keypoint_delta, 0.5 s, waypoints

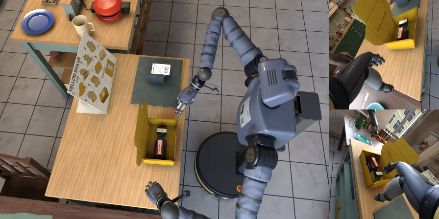R 75 1268 605, -19 96 -18, -68 -27 -68, 79, tips 15 0 124, 24 94 126, 7 94 126, -10 40 66, -21 39 59. L -57 1298 165, -1 100 0, 57 1 -82, 80, tips 15 1 125, 21 -94 125, 4 -94 126, -13 -95 122, -27 -96 107. Base. Camera 2304, -2 90 43, 100 3 0

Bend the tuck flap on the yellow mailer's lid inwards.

R490503501505502503499501497t500501500i500500500m500499500l500500500 L491504501500500499502501500t500500500i500500500m500500500r500501500l500500500
